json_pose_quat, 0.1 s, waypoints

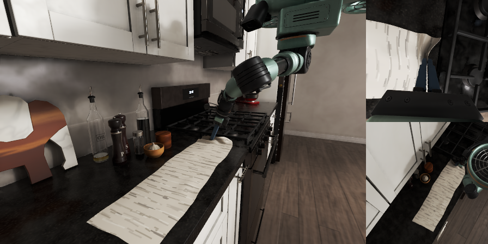R 380 -12 949, 38 -17 -91, 6 -98 20, 3. Camera 46 788 1246, 53 -81 -24, -84 -54 -3
{"arm": {"position": [0.380, -0.012, 0.949], "rotation": [0.094, 0.976, 0.048, 0.192], "gripper": 0.003}}

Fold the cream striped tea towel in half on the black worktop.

{"arm": {"position": [0.381, 0.017, 0.962], "rotation": [0.154, 0.968, 0.059, 0.191], "gripper": 0.000}}
